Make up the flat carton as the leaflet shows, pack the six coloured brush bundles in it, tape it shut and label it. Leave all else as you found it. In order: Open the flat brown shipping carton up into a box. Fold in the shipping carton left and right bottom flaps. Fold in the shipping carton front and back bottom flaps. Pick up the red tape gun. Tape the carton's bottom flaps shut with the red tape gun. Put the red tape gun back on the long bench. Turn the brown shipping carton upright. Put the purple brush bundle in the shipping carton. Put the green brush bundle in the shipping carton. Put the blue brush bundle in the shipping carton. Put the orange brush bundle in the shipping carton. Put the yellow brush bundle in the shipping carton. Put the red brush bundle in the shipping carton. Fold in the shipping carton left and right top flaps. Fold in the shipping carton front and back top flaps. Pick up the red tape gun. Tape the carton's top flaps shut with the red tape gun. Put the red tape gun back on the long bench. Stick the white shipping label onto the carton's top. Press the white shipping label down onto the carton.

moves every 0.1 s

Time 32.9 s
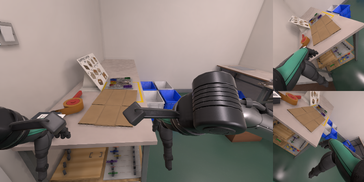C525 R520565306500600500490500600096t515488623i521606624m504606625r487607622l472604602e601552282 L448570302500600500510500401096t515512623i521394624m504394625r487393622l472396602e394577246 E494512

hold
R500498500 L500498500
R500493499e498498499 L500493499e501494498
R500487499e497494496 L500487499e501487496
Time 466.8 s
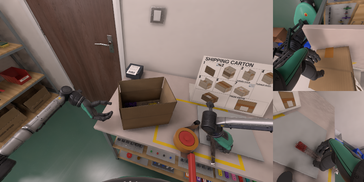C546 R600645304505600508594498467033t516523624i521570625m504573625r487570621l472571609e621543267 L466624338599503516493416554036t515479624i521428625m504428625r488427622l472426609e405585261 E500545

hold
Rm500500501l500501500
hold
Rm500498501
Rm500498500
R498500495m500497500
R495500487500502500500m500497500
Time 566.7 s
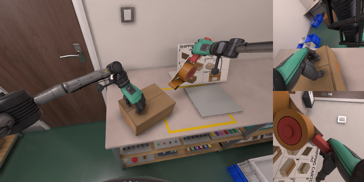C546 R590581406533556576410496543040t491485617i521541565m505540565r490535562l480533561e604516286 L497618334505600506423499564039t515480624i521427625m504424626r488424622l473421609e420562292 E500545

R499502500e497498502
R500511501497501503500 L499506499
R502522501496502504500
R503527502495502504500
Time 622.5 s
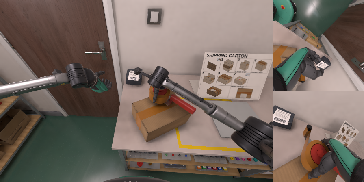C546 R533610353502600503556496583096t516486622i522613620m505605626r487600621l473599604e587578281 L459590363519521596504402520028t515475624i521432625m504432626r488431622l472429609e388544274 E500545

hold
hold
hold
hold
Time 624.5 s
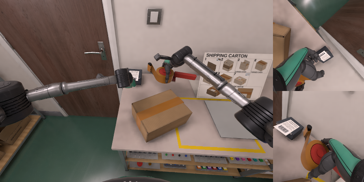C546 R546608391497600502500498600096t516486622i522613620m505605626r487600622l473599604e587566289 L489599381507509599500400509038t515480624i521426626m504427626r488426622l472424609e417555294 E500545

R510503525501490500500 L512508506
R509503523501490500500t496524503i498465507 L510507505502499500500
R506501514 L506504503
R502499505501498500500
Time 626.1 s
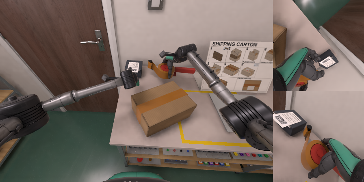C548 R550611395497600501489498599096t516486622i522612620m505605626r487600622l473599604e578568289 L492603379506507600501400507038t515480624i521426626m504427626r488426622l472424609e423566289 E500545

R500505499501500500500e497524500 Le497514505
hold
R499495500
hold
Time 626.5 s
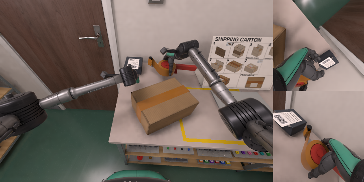C549 R549608394497600502489497599096t516486622i522612620m505605626r487600622l473599604e577571288 L492600378506507600501400507038t515480624i521426626m504427626r488426622l472424609e422566290 E500545

hold
R501505505500499499500
R502510512500498499500
R501511514500497499500
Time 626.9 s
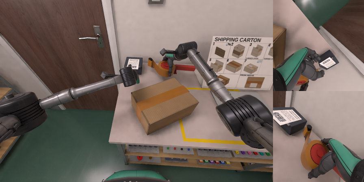C549 R550611397497600502487498599096t516486622i522612620m505605626r487600622l473599604e575569290 L492600378506507600501400507038t515480624i521426626m504427626r488426622l472424609e422566290 E500545

R501509513500497500500
R501509510500497500500
R500508507
R499508504501499499500
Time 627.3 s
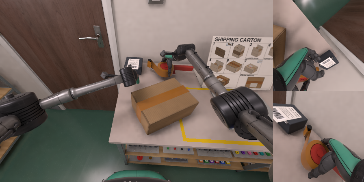C549 R550615401497600501484499599096t516486622i522612620m505605626r487600622l473599604e571565294 L492600378506507600501400507038t515480624i521426626m504427626r488426622l472424609e422566290 E500545

R499508503
R499508503
R498507503
R496507502
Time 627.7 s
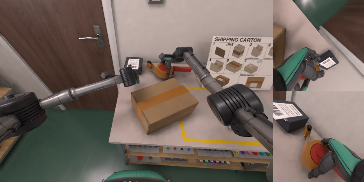C549 R549619403498600501483498599096t516486622i522612620m505605626r487600622l473599604e568564295 L492600378506507600501400507038t515480624i521426626m504427626r488426622l472424609e422566290 E500545

R496507501
hold
R499500500
hold
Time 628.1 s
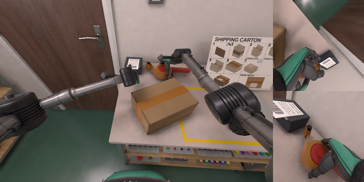C549 R549621403498600502483498599096t516486622i522612620m505605626r487600622l473599604e566563296 L492600378506507600501400507038t515480624i521426626m504427626r488426622l472424609e422566289 E500545

hold
R498499500
R496500500
R496501500
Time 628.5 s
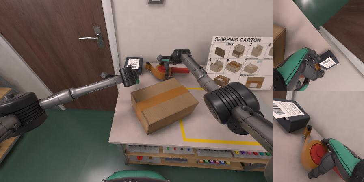C549 R548622403498600502483498599096t516486622i522612620m505605626r487600622l473599604e565563296 L492600378506507600501400507038t515480624i521426626m504427626r488426622l472424609e422566289 E500545

R497501500500500499500
R498501500
R499501500
R500502499
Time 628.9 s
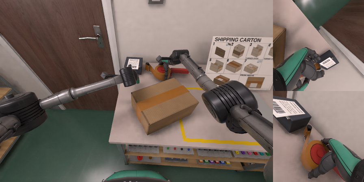C549 R547623403499600501483499599096t516486622i522612620m505605626r487600622l473599604e564562296 L492600378506507600501400507038t515480624i521426626m504427626r488426622l472424609e422566289 E500545

R500501499
R500501499
R500501500
hold
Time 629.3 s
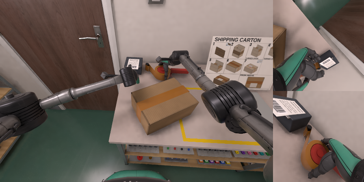C549 R547624403499600502483498599096t516486622i523612620m504605626r487600622l473599604e563562297 L492600378506507600501400507038t515480624i521426626m504427626r488426622l472424609e422566290 E500545

hold
hold
R500502499t500514503i499483505m501487501 L500503502t500495500i500505500m500505500r500505500l500504500
Rt500501500i500500501m500500501 L500507505501500500500t501489498i500506499m500503499l500505500e502498502
Rt500499500i500501500m500501500r500501500l500501499 L500509507t500498500i500502500m500502500r500502500l500501500
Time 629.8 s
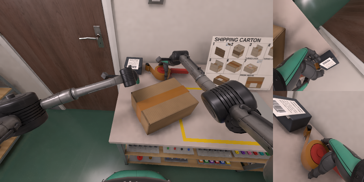C549 R547624403499600502483498599096t517486622i523615619m504606626r487600622l473599604e563562297 L492602379506507600500400507031t515476624i521430625m504430625r488429622l472427609e423566290 E500545

Rt499498500i500499500m500501499r500502500l500502499 L500508507t500494499i500504499m500503499r500501500l500502500
Rt500499500i500498500m500501499r500503500l500503498 L500508507t501484496i500510498m500506499r500501500l500501500e503498503
Rt500501501i500500499m500502498r500504500l500504498 L500508506t500497500i500502500m500501500
Rt500497498i499507494m500509494r500513496l500511493 L500507507t500506501i500497501
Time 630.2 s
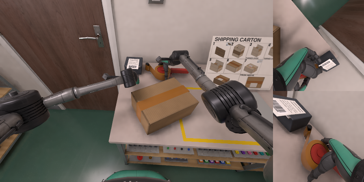C549 R547624403499600501483498599096t516480620i523617618m504608625r487603622l472602603e563562297 L492605382506506600501400506013t516464622i521437624m504434624r488431622l472429609e424565291 E500545

Rt500490493i498513488m500513491r500518491l498517488 L500507506500501499500e503497502
Rt503484487i498514488m500517488r500519488l498516487 L500505503
Rt500489491i499508494r500511492l498511490
Rt499496495r500508494l499505494 L500500499
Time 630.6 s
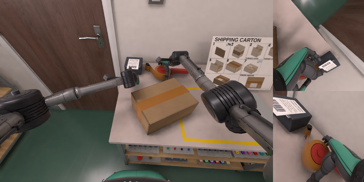C549 R547625403499600501483498599096t517469612i521630606m504625613r487624611l470620589e563562296 L492607384507506600500400506028t515475624i521431625m504431625r488431622l472429609e425565291 E500545

hold
Ri500499501l500501499
Rt499500500i500498502
Ri500497503
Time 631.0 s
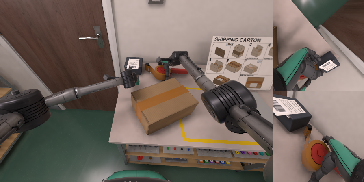C549 R547625403499600501483498599096t516467609i521630608m504627611r487627608l470623586e563562296 L492607384507506600500400506028t515475624i521431625m504431625r488431622l472429609e425565291 E500545

Ri500497502 L501499501
hold
Ri500499501
hold
hold
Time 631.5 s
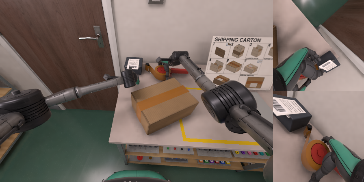C549 R547625403499600501483498599096t515467609i521627610m504627611r487627608l470623586e563562296 L493607384507506600500400506028t515475624i521431625m504431625r488431622l472429609e425565292 E500545

R500494500 L500502502
R500489500 L500505504501500500500
R500486499 L500506505
R500485497 L501505505e503498503
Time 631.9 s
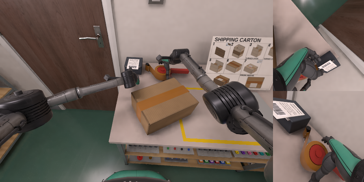C549 R547621403499600502483498599096t515467609i521627610m504627611r487627608l470623586e565563296 L493609386507505600500400505029t515475624i521431625m504431625r488431622l472429609e427565292 E500545

R501484497 L501504505
R501483497 L500505505
R500481497 L500505504501501500500
R500479495 L500505504e503497502
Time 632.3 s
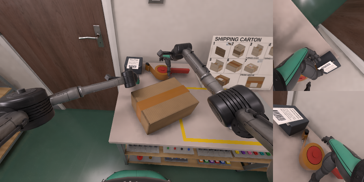C549 R547614402499600502483498599096t515467609i521627610m504627611r487627608l470623586e569565294 L493610388507504600500400504029t515475624i521431625m504431625r488431622l472429609e428565292 E500545

R501476492 L501504504
R503473489 L501502505
R504472487 L501503504
R504472485 L500503504
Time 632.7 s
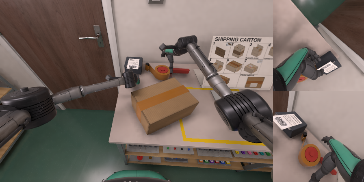C549 R548603398499600502483498599096t515467609i521627610m504627611r487628608l470623586e574567292 L493612390508504600500400504029t515475624i521431625m504431625r488431622l472429609e430564293 E500545

R504473483 L500503504501501500500
R504476482 L501503503e503497502
R504478481 L501503503
R503479480 L501501504
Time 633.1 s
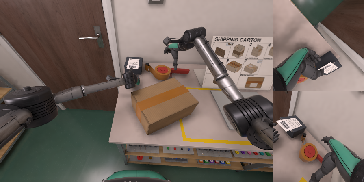C549 R550593391499600502484498599096t515467609i521627610m504627611r487628608l470623586e581569289 L494614391509503600500400503029t515475624i521431625m504431625r488431622l472429609e431564294 E500545

R503480479 L500502504
R502481479 L500502503
R501489486 L500501502501500500500
hold
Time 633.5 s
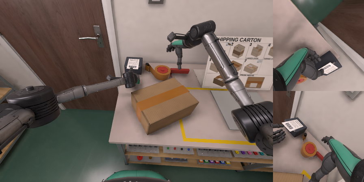C549 R551586383499600502484498599096t515467609i521627610m504627611r487628608l470623586e585570286 L494614393509502600500400503029t515475624i521431625m504431625r488431622l472429609e432564294 E500545

R500500500
hold
hold
hold
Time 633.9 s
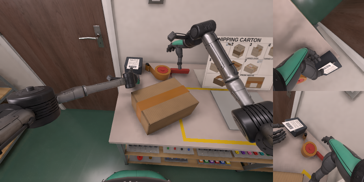C549 R551586383499600501483498599096t515467609i521627610m504627611r487628608l470623586e585570286 L494614393509502600500400502029t515475624i521431625m504431625r488431622l472429609e433564294 E500545

L500499503r500503500l500503500
L500499507t501490498i500506499m500503499
L501499510501501500500t500499500i500502500m500502500
L501500509t500492499i500504499
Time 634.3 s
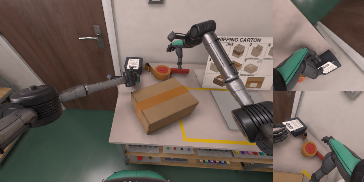C549 R551586383499600501483498599096t515467609i521627610m504627611r487628608l470623586e585570286 L494614396509501600500400501022t516471623i521435625m504433625r488434622l472432609e434564294 E500545

L501500508501500500500t501480494i499511497m500506499
L502499508t500499500i500501500m500501500
L501499509t501491497i500506499m500504499e508495504
L501499509501500500500t499514504i501493502m500498501
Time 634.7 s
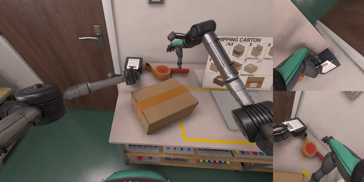C549 R551586383499600502483498599096t515467609i521627610m504627611r487628608l470623586e585570286 L494614400509500600500400500008t516462621i521440624m504437624r488434622l472432609e438563296 E500545

Li500495501
hold
R500499499 Lt500504500
hold
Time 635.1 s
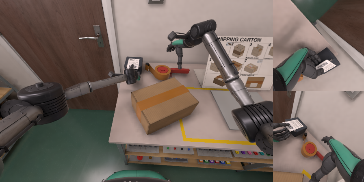C549 R551586383499600502483498599096t515467609i521627610m504627611r487628608l470623586e585570286 L495614400509500600500400500023t515473624i521434625m504435625r488434622l472432609e439562296 E500545

Lt500496500i500502500m500503500r500503500l500503500
Li500504500m500505500r500505500l500506500
Lt500496500i500504500m500505500r500505500
Lt500495500i500504500m500505500r500506500l501506500
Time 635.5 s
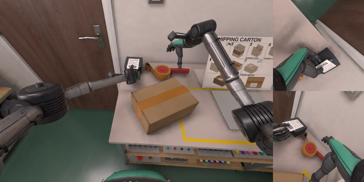C549 R551586383499600501483498599096t515467609i521627610m504627611r487628608l470623586e585570286 L495614400509500600500400500015t515469624i521438625m504439625r488439622l472437609e439562296 E500545

Li500504500m500505500r500506500l501506500
Lt500496500i500504500m500505500r500506500l500506500
Lt500496500i500505500m500505500r500506500l500506500
Lt500496500i500505500m500505500r500506500l500505500
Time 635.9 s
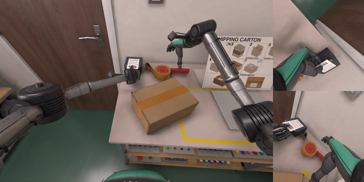C549 R551586383499600501483498599096t515467609i521627610m504627611r487628608l470623586e585570286 L495614400509500600500400500004t515464624i521443625m504445626r488446622l472445610e439562296 E500545

Lt500496500i500505500m500505500
Lt500495500i500505500
Lt500495500i500504500
Lt500493498i500503499m500502499r500504500l500504500
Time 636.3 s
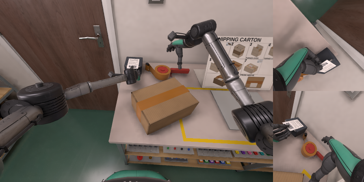C549 R551586383499600501483498599096t515467609i521627610m504627611r487628608l470623586e585570286 L495614400509500600500400500000t515461625i521448626m504448626r488450622l472447610e439562296 E500545

Lt501487494i500506497m501505497
Lt502481491i499509495m501507496
Lt502482492
L500499500t502482493i499509496m500508497
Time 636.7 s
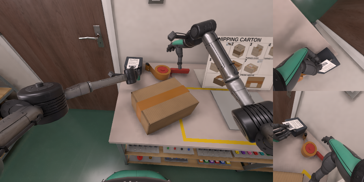C549 R551586383499600501483498599096t515467609i521627610m504627611r487628608l470623586e585570286 L494614400509500600500400500000t515459624i521448625m504448625r488453622l472451610e439562296 E500545

L500498500497500500500
L500496500494500500500
L500494501493500500500
L500493501493500501500
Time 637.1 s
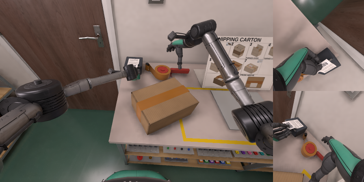C549 R551586383499600501483498599096t515467609i521627610m504627611r487628608l470623586e585570286 L495612401509508599500400508000t515459624i521448625m503449626r488453622l472451610e439560297 E500545

L500493501493500501500e504488505
L500493501492500501500
L500492501493500500500
L501493501493500500500
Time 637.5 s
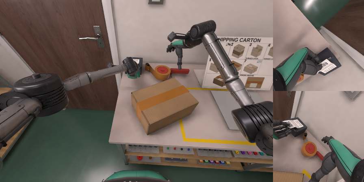C549 R551586383499600501483498599096t515467609i521627610m504627611r487628608l470623586e585570286 L494610401509518598501402518000t515459624i521448625m503449626r488453622l472451610e440556299 E500545

L501492502493499501500m501508495
L501492501493500501500
L500496500495500500500
L500498500
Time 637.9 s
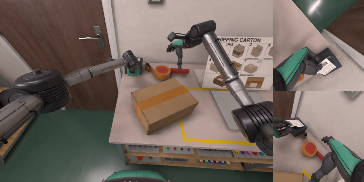C549 R551586383499600501483498599096t515467609i521627610m504627611r487628608l470623586e585570286 L495608401509526596502403526000t516459624i521448625m503450625r488453622l472451610e442554300 E500545

hold
hold
Lt500493497i500499499m501496500r500496500l500497500
Lt500491497i500497500
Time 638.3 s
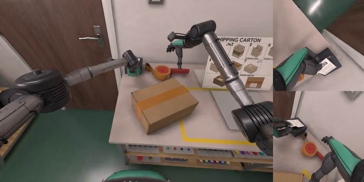C549 R551586383499600501483498599096t515467609i521627610m504627611r487628608l470623586e585570286 L495608401509526596502403526000t516458623i521446625m503447625r488452622l472450609e442554300 E500545

Lt501489496m501496500l500497500
Lt501488496i499504498m501496500r501496500l500497500
Li499508497m501498499r501496500l500496500
Lt501491497m501501499r500496500
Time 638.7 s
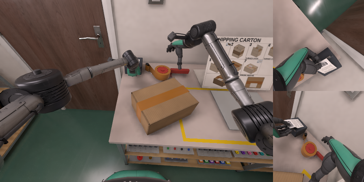C549 R551586383499600501483498599096t515467609i521627610m504627611r487628608l470623586e585570286 L495608401509526596502403526000t515454622i521443625m505441626r489447622l472445609e442554300 E500545

hold
hold
hold
L500496500
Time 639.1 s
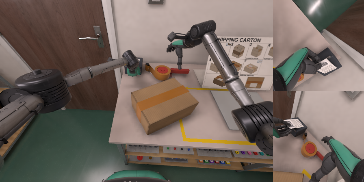C549 R551586383499600501483498599096t515467609i521627610m504627611r487628608l470623586e585570286 L495608401509526596502403526000t515454623i521443625m505441626r488445622l472444609e442554300 E500545

L500492499
L500489499499500500500
L500490499
L500489498
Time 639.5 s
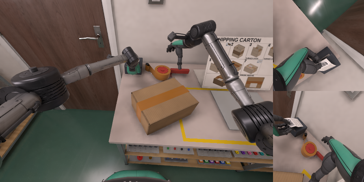C549 R551586383499600501483498599096t515467609i521627610m504627611r487628608l470623586e585570286 L495605401509527596502404527000t515454623i521443625m505441626r488445622l472444609e441552300 E500545

L500489497
L500488496499502500500
L500488494499505501500
L501487490500507500500
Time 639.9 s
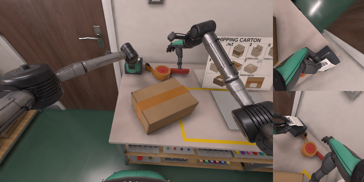C549 R551586383499600501483498599096t515467609i521627610m504627611r487628608l470623586e585570286 L495600399513528595504404527000t515454623i521443625m505441626r488445622l472444609e438550300 E500545

L502487488500507500500
L502486485500506500500
L502486484500506500500
L501491490
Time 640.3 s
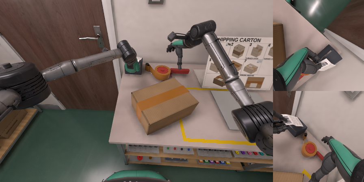C549 R551586383499600501483498599096t515467609i521627610m504627611r487628608l470623586e585570286 L496594393522527594506404527000t515454623i521443625m505441626r488445622l472444609e430549299 E500545

hold
L501500500
hold
hold
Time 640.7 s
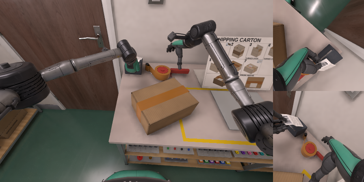C549 R551586383499600501483498599096t515467609i521627610m504627611r487628608l470623586e585570286 L496594392522528594506404527000t515454623i521443625m505441626r488445622l472444609e429548299 E500545

hold
R503496495500499500500t500506504i500493505m500495504r500493505l502495505 L501494492499505500500
R506493490500497500500t500510508i500487510m500489509r500488509l502490510 L502489485498509501500
R508491487500497500500t500512508i500486509m500488509r500487509l501490510 L504486482497511501500
